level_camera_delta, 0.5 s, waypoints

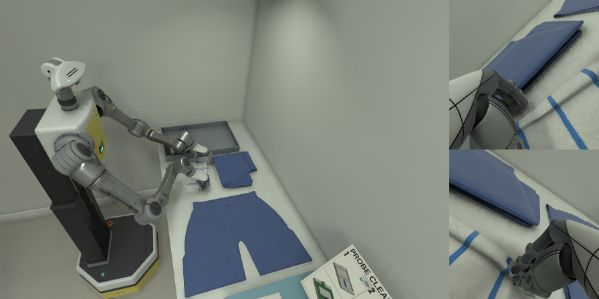R -64 1142 979, 4 100 0, 100 -4 1, 0, tips 17 43 134, 26 54 136, 6 54 134, -11 53 132. L -74 1140 1194, 8 100 1, -100 8 0, 73, tips 11 -6 134, 25 -95 135, 7 -95 135, -11 -96 131. Base. Camera 1159, 4 65 76, 100 -6 0

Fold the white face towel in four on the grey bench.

R509504500500500501554t495470499i497532499m500529501r500527500 L500505501500500499499t500499500i500500500m500500500r500501500 B500500500
